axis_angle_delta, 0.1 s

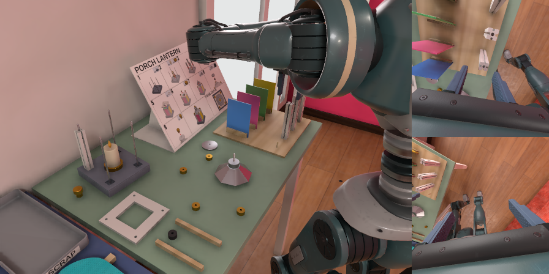R 357 -215 383, 0 0 -100, 0 -100 0, 110. L 408 97 171, 0 0 -100, -67 -75 0, 51. Base. Camera -458 493 614, 82 -12 -55, -15 -99 0

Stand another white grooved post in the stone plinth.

right position: 0.0 0.0 0.0
left position: 0.0 -0.8 -0.9; rotation: -0.68 -0.71 0.18 0.2
base: 0.0 0.0 0.0
